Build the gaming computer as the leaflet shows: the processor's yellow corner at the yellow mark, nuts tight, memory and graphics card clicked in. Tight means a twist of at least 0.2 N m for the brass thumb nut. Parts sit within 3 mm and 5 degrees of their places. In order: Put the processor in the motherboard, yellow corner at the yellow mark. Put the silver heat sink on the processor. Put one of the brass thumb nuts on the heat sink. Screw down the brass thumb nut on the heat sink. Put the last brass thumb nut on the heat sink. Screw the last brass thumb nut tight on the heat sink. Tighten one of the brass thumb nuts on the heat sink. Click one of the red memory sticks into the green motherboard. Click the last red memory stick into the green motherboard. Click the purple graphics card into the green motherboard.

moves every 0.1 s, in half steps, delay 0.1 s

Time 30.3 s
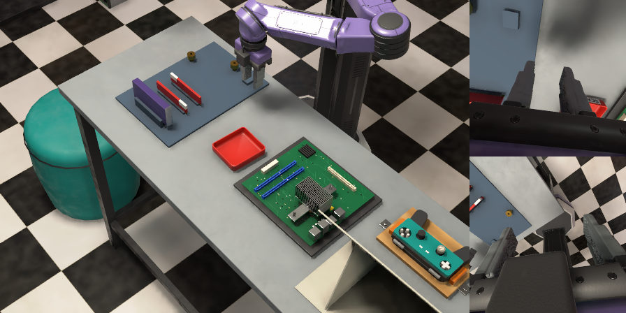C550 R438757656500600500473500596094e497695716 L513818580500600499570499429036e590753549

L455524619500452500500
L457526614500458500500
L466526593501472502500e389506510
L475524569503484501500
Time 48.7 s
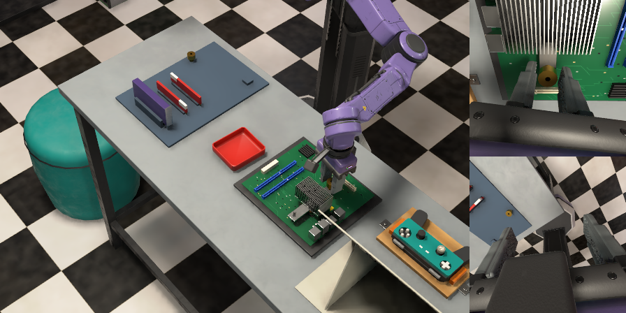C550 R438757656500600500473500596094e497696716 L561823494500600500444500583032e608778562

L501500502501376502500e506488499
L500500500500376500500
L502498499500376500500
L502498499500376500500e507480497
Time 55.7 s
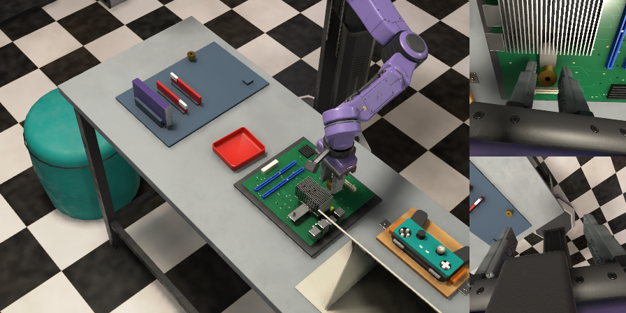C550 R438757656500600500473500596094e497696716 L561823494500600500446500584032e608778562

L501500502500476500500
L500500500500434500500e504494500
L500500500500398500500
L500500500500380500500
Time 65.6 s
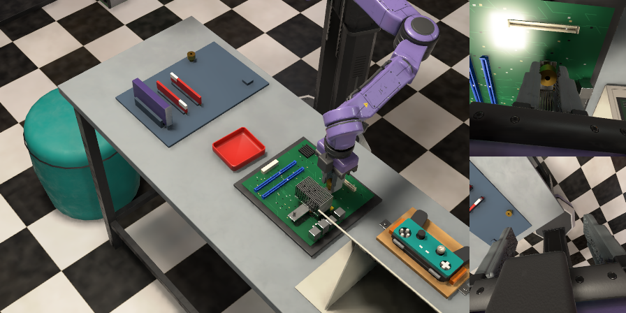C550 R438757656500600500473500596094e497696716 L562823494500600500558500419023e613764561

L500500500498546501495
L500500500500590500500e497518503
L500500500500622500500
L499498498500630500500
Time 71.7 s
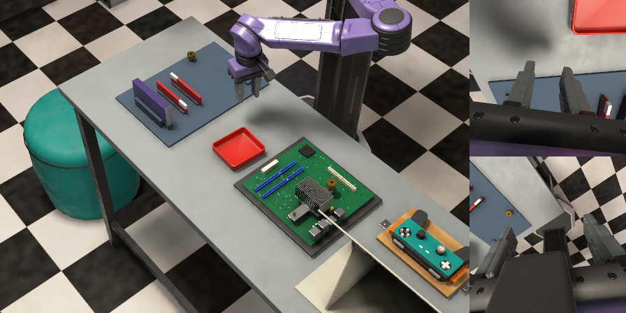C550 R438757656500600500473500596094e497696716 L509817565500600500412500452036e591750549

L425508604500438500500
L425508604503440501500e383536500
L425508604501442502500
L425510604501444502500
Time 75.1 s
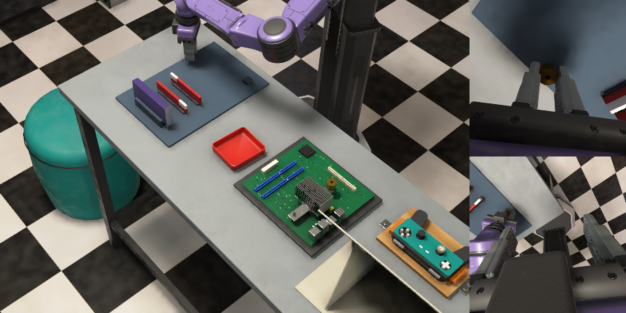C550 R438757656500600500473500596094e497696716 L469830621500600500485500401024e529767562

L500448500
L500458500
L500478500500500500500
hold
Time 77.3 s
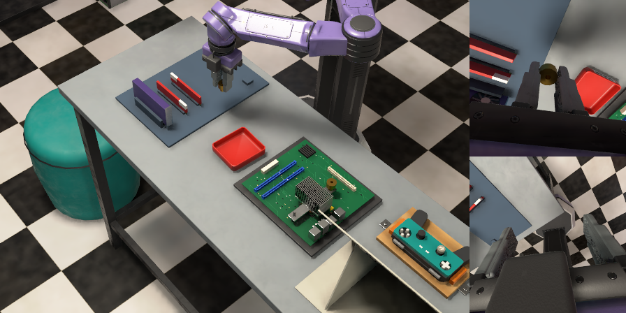C550 R438757656500600500473500596094e497695716 L495812565499600501584501446024e576752547

L546490400499416498500
L546492400499416498500
L547492402500416500500
L547492402500416500500
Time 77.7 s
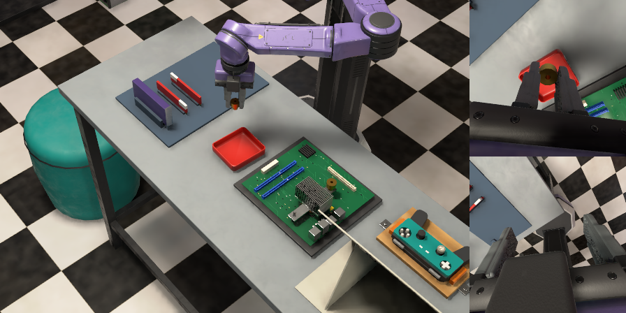C550 R438757656500600500473500596094e497695716 L504810547500600501600500496024e586751548

L549494401498416501500
L548496399497416499500
L547496397499418498500
L547496397500418500500
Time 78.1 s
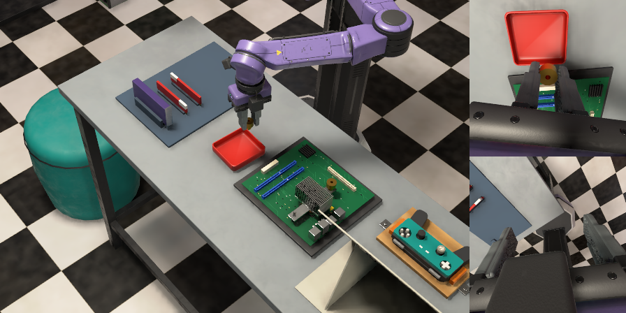C550 R438757656500600500473500596094e497695716 L514809526500600501584500554024e594751550

L550498394500418500500
L551500391497416499500
L554500388497418499500
L554504386497420499500
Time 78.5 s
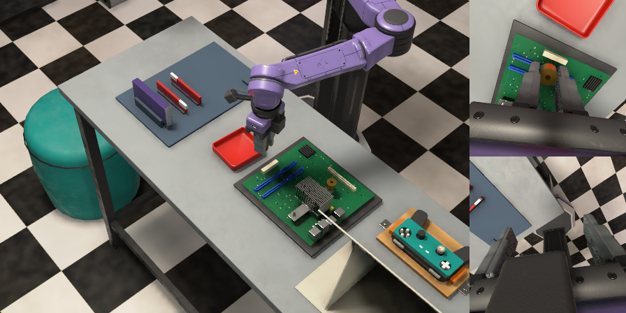C550 R438757656500600500473500596094e497695716 L523809506500600501546499589024e594751550

L555506385498426501500
L554512386498430501500
L552520387497436499500
L549528395497444499500
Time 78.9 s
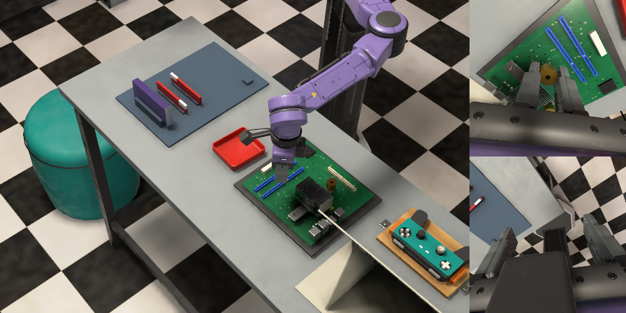C550 R438757656500600500473500596094e497695716 L533811485500600501501499600024e588751548

L537534419497464499500
L525538446497482499500
L511526474
hold
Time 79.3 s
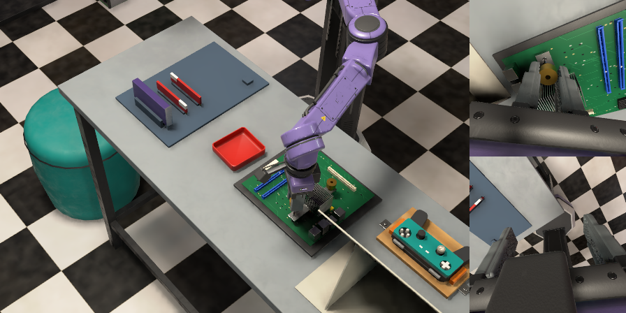C550 R438757656500600500473500596094e497695716 L538817474500600501484499599024e579753547

hold
L499500503
hold
hold
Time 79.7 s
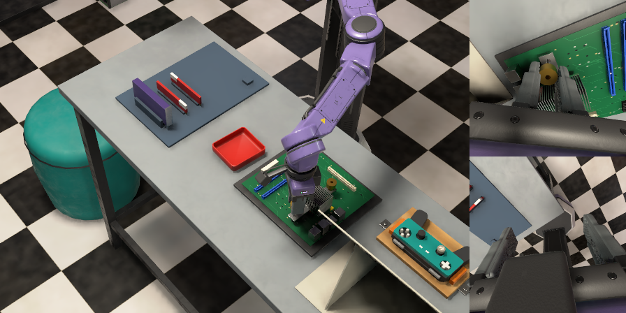C550 R438757656500600500473500596094e497695716 L538818473500600500484500599024e578753547

L500504500
L500510500
L501514502
L499516503
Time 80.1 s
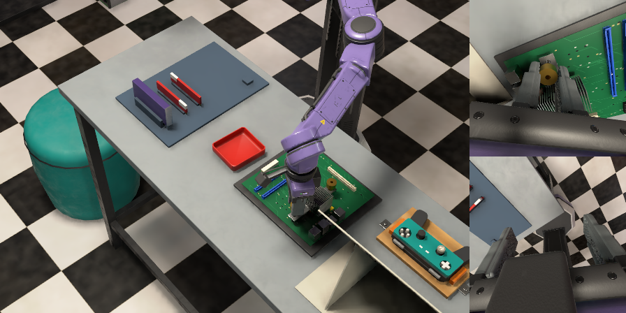C550 R438757656500600500473500596094e497695716 L538819473500600500485500599024e577753547

L499516503
L500516500
L500514500
L500512500500508500500
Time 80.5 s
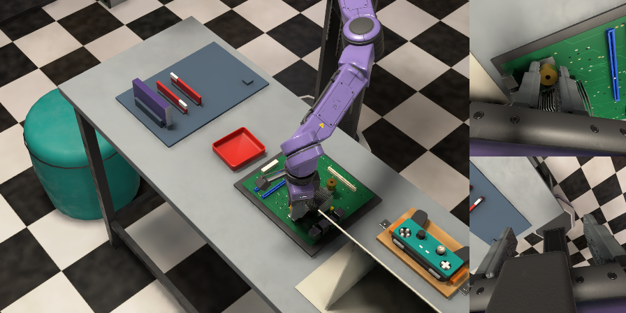C550 R438757656500600500473500596094e497695716 L538822473500600500485500599024e577754547

L500508500500546500500
L500506500500592500500
L499504498500622500500
L499504498500632500504
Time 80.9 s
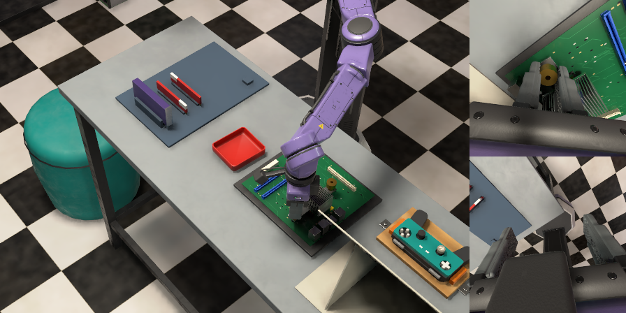C550 R438757656500600500473500596094e497695716 L538823473500600500520500598023e576754547

L499504498500634500500
L497504499500634500500
L497504499500634500500
L497504499500634500500
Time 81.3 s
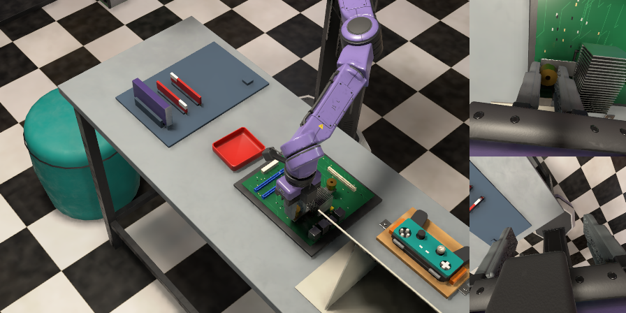C550 R438757656500600500473500596094e497695716 L538823473500600500586500552023e576754547

L497504499500634500500
L498504501500634500500
L498504501500634500500
L498504501500634500500
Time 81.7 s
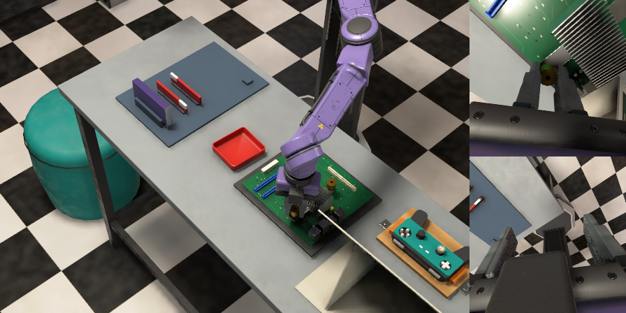C550 R438757656500600500473500596094e497695716 L538823473500600500596500471023e576754547

L498504501500634500500
L498504501500634500500
L498502501500634500500
L498502501500634500500e501506502
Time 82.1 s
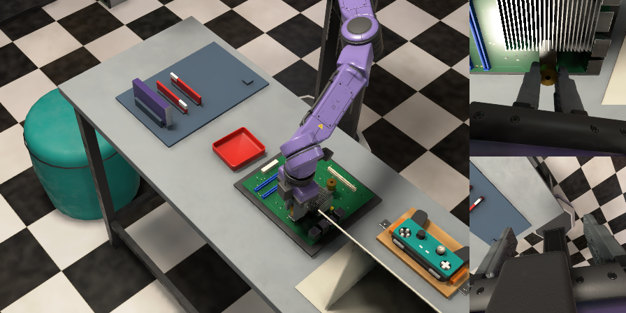C550 R438757656500600500473500596094e497695716 L538823473500600500543500409023e576754547

L498502501500634500500
L498502501500634500500
L498502501500634500500
L500502500500634500500
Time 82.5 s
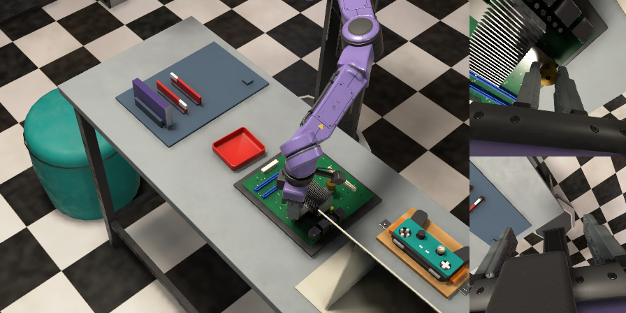C550 R438757656500600500473500596094e497696716 L538823474500600500461500408023e577754547

L500502500500634500500
L500502500500634500500
L500502500500634500500
L500502500500634500500
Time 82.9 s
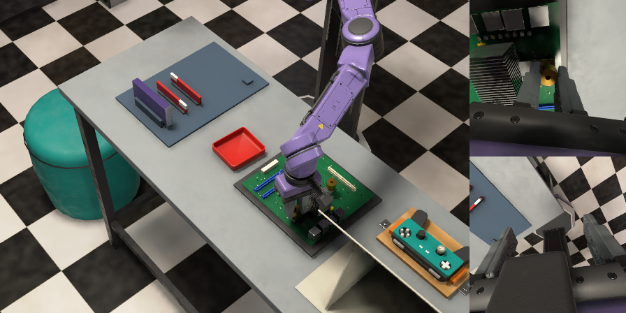C550 R438757656500600500473500596094e497696716 L538823474500600500405500468023e577754547

L500502500500632500500
L500502500500624500500
L500502500500586500500
L500502500500542500500
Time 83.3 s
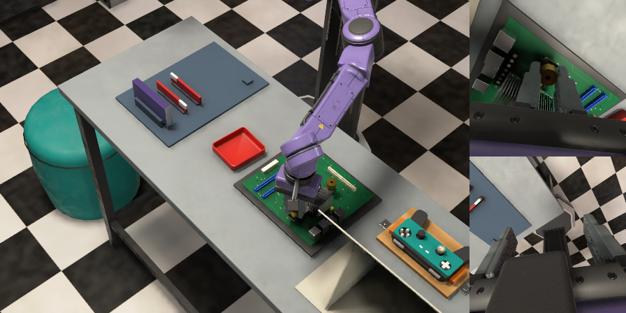C550 R438757656500600500473500596094e497696716 L538823474500600500414500551023e577754547

hold
hold
L498502501500500500500
L498502501500500500514
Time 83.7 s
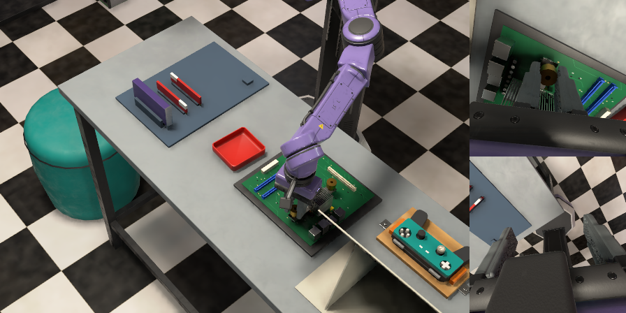C550 R438757656500600500473500596094e497696716 L538823474500600500417500555023e577754547

L498502501500500500509
L500502500
hold
L500498500500492500500
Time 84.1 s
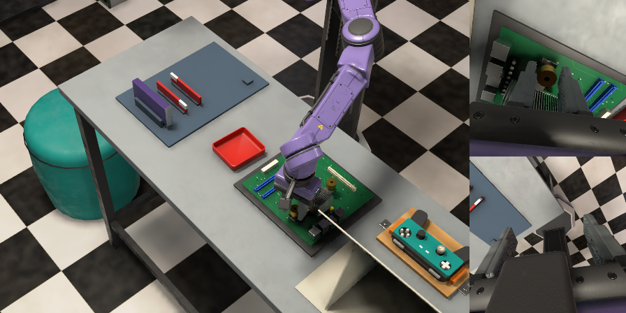C550 R438757656500600500473500596094e497696716 L538824474500600500417500555032e577754547

L500498500500456500500
L500500500500414500500
L500500500500386500500
L498500501500376500500
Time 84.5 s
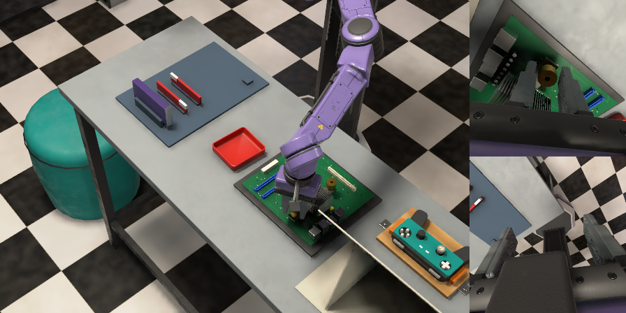C550 R438757656500600500473500596094e497696716 L538823473500600500403500525032e577754547

L498500501500376500500
L498498501500376500500
L500500500500376500500
L500498500500376500500
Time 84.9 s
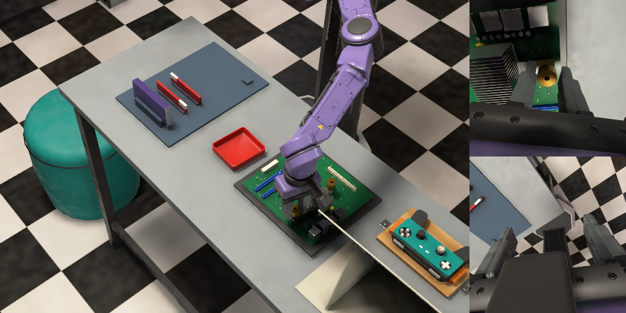C550 R438757656500600500473500596094e497696716 L538823473500600500419500441032e576754547

L500500500500376500500
L500498500500376500500
L500500500500376500500
L500500500500376500500
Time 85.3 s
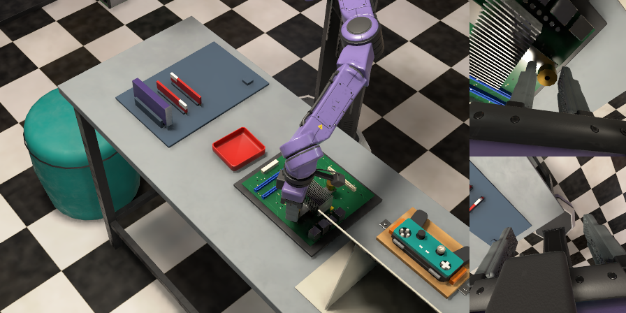C550 R438757656500600500473500596094e497696716 L538823473500600500484500401032e576753547

L500500500500376500500
L500500500502376499500
L500498500500376500500
L500498500500376500500
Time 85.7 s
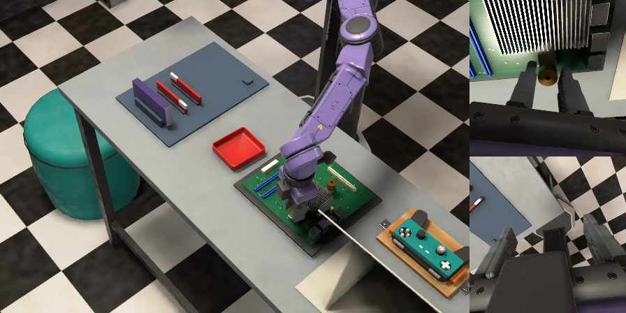C550 R438757656500600500473500596094e497696716 L538824473500600500551500414032e576753547

Re500500500 L500498500500376500500e504506500
L503500501501376502500
L503502501500374500500
L502500499500374500500
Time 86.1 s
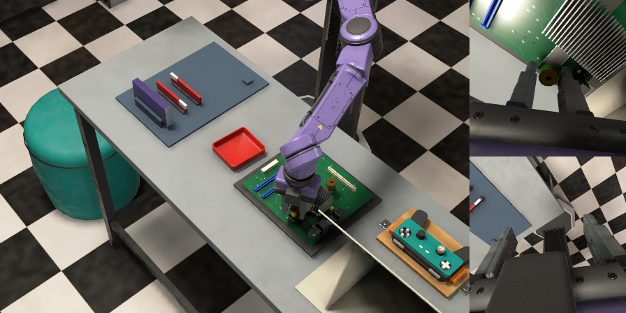C550 R438757656500600500473500596094e497696716 L538823473500600500597500475032e576754547

L500498500500376500500
L501498502500376500500
L501500502500376500500
L501500502500382500500
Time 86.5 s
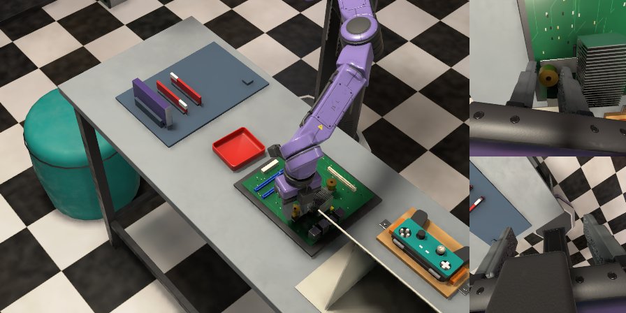C550 R438757656500600500473500596094e497696716 L538823473500600500586500551032e576753547

L500500500500420500500
L500498500501462502500
hold
hold
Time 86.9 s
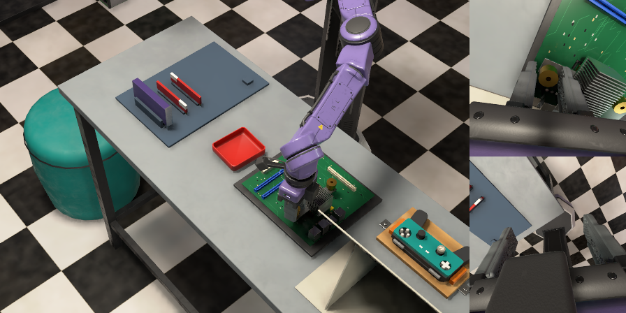C550 R438757656500600500473500596094e497696716 L538823473500600500555500584032e576753547

hold
L500500500499500498487
hold
hold
hold
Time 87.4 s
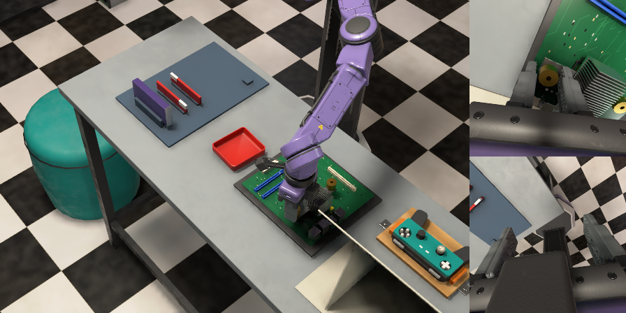C550 R438757656500600500473500596094e497696716 L538823473500600500555500584032e576753547

hold
hold
L498500501501508502500
L498500501501546502500
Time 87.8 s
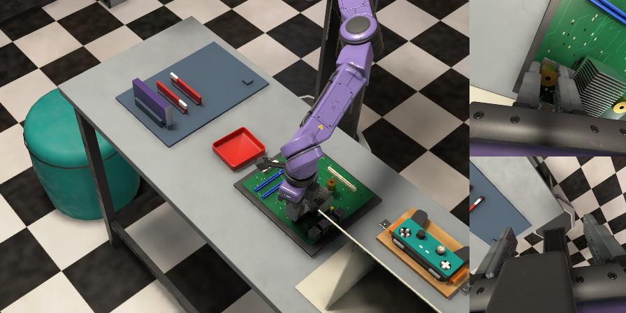C550 R438757656500600500473500596094e497696716 L538823473501600500555500584023e576753547

L498500501500590500495
L497500499500622500500
L498500501500632500500
L498500501500632500500
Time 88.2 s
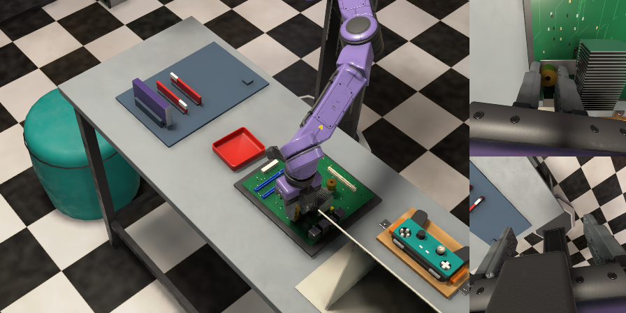C550 R438757656500600500473500596094e497696716 L538823473500600500591500542023e576753547

L498500501500632500500
L498498501500632500500
L498498501500634500500
L498498501500634500500
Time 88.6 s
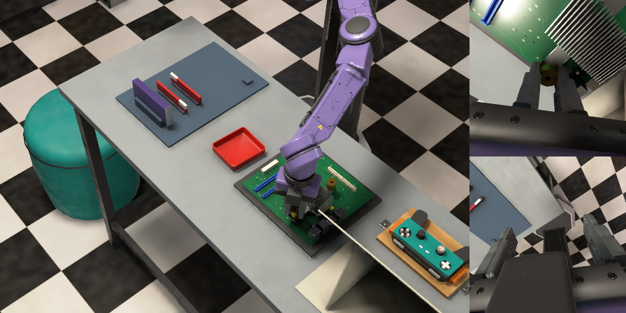C550 R438757656500600500473500596094e497696716 L538824473500600500592500461023e576753547

L498498501501634502500
L498498501501632502500
L498498501500632500500
L498498501498632501500
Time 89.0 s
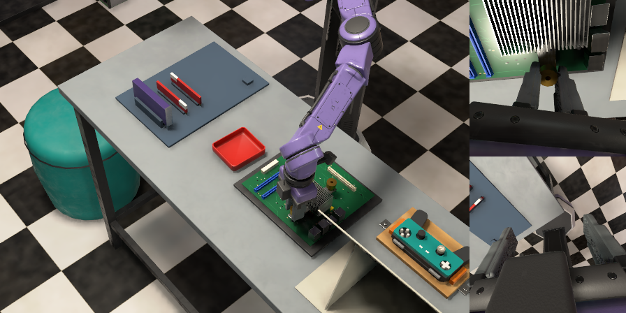C550 R438757656500600500473500596094e497696716 L538824473500600500532500405023e575753547

L498498501500632500500
Re499500498 L500498500500632500500e504508500
L500498500500634500500
L500498500501634502500
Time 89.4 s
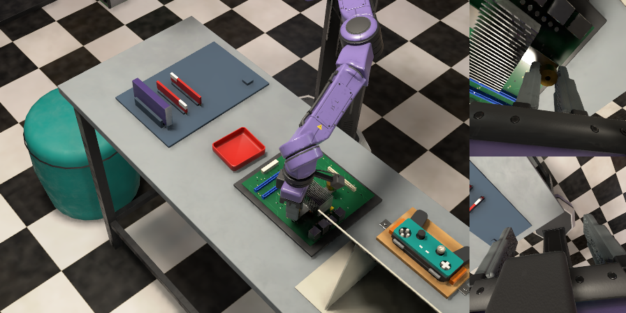C550 R438757656500600500473500596094e497696716 L538824474501600500451500413023e576753547

L500498500501632502500
L500498500501632502500
L500498500498632501500
L500498500498634501500
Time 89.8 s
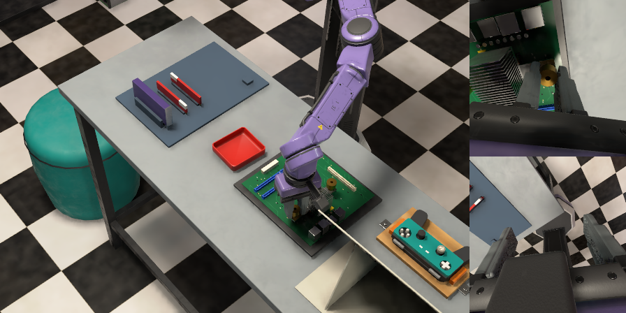C550 R438757656500600500473500596094e497696716 L538824474500600501402501478023e576754547

L500498500499626503500
L500498500501586502500
L500498500500542500500
L500498500500510500500
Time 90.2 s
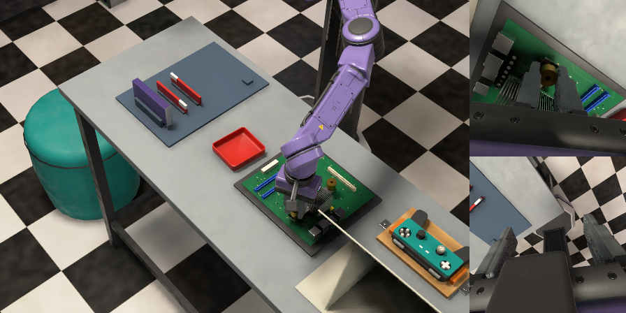C550 R438757656500600500473500596094e497696716 L538824474500600500410500544023e577754547

hold
hold
L498498501500498500514
L498498501500498500509
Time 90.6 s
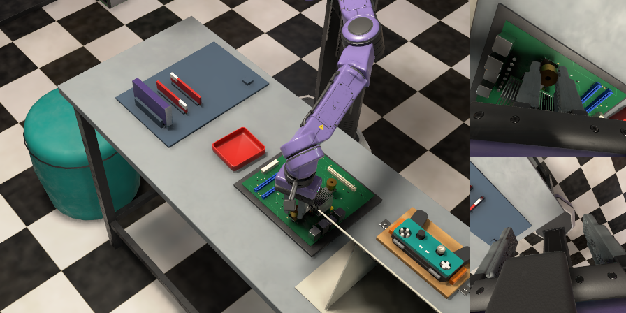C550 R438757656500600500473500596094e497696716 L538824474500600500411500547026e577754547

hold
L502500499
L502500499500476500500
L500500500500436500500
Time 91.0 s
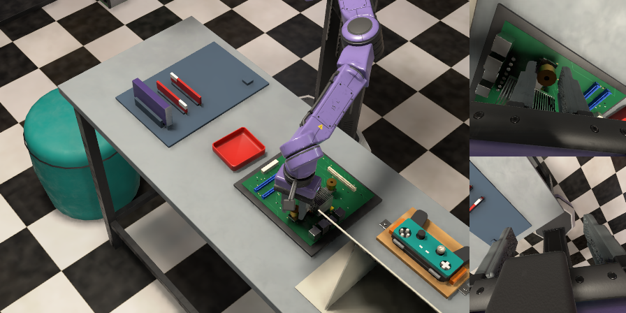C550 R438757656500600500473500596094e497696716 L538823474500600500410500543032e576754547

L500500500500398500500
L498500501500380500500
L500498500500376500500
L500498500500376500500
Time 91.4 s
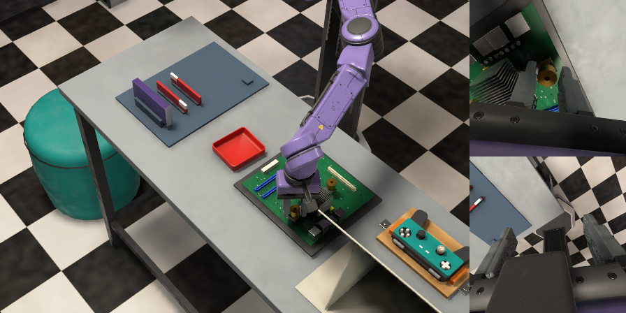C550 R438757656500600500473500596094e497696716 L538824474500600500401500486032e576754547

L500498500500376500500
L498500501500376500500
L498500501500376500500
L500500500502376499500
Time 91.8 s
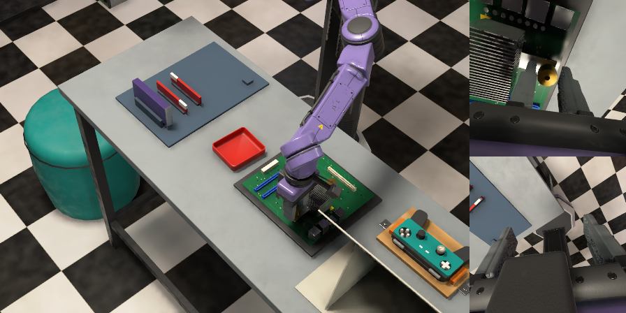C550 R438757656500600500473500596094e497696716 L538823473500600500440500420032e577753547

L500500500502376499500
L500498500500376500500
L500498500500376500500e501504502
L500498500500374500500
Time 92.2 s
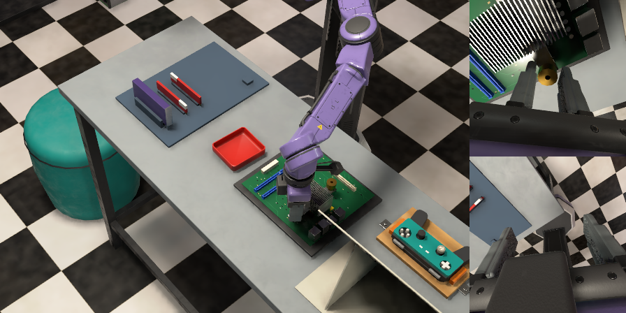C550 R438757656500600500473500596094e497696716 L538823473500600500524500403032e576753547

L502500499502374499500
L500500500500376500500
L500500500500376500500
L501500502500376500500
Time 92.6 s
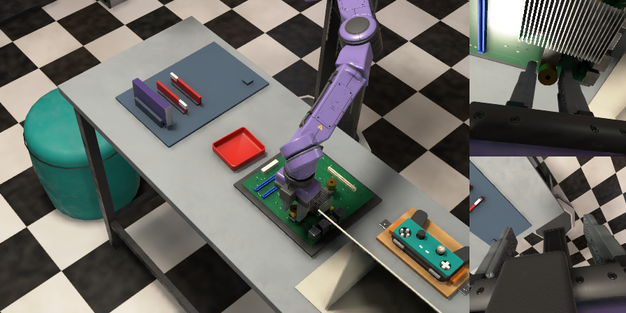C550 R438757656500600500473500596094e497696716 L538824473500600500580500440032e576753547

L503498501500376500500
L503498501500376500500
L500500500500376500500
L500500500500376500500
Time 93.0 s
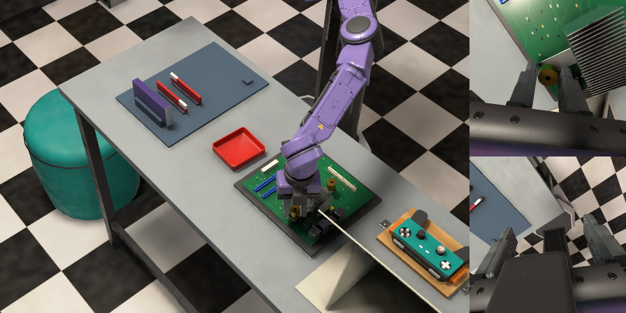C550 R438757656500600500473500596094e497696716 L538823473500600500599500515032e576753547

L500500500500376500500
L501498502500376500500
Re500498500 L501498502500400500500e504506500
L501500502500440500500
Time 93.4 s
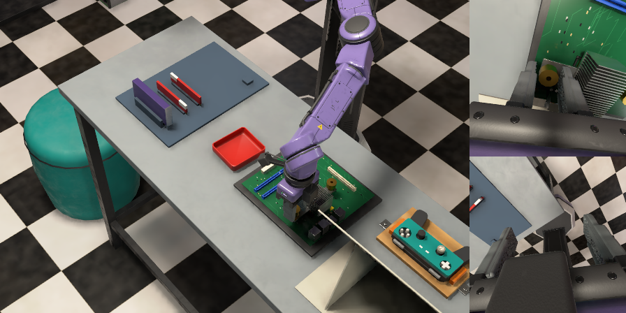C550 R438757656500600500473500596094e497697716 L538823473500600500560500580032e576753547

hold
L500500500
hold
hold
L500498500500500500487
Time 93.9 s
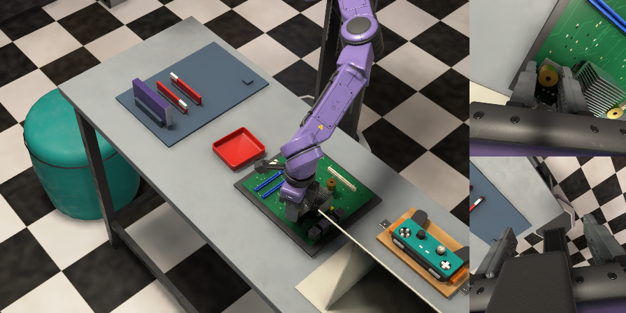C550 R438757656500600500473500596094e497696716 L538823473500600500546500589032e576753547

hold
L500500500
hold
L500500500500526500495
L500500500500570500500
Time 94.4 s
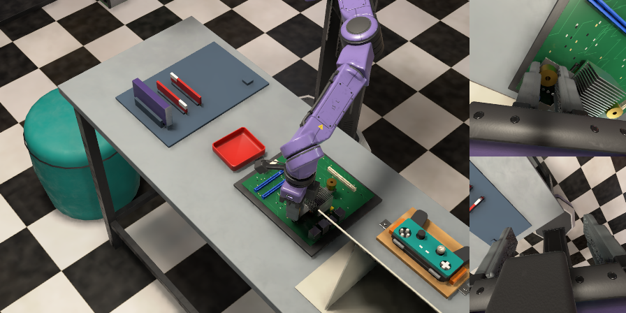C550 R438757656500600500473500596094e497696716 L538823473500600500545500589023e576753547

L499500498500610500500
L499500498500628500500
L497500499500632500500
L497500499500632500500
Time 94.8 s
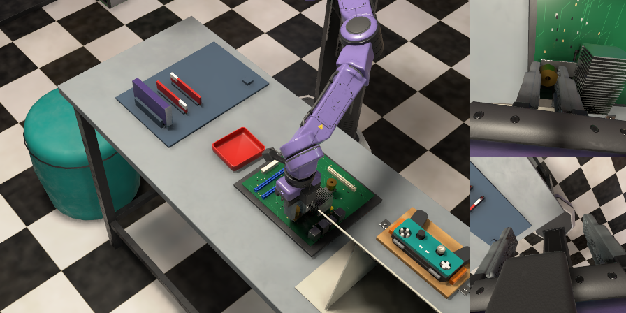C550 R438757656500600500473500596094e497696716 L538823473500600500586500551023e576753547

L497500499500632500500
L497500499500632500500
L498500501500634500500
L498498501500634500500
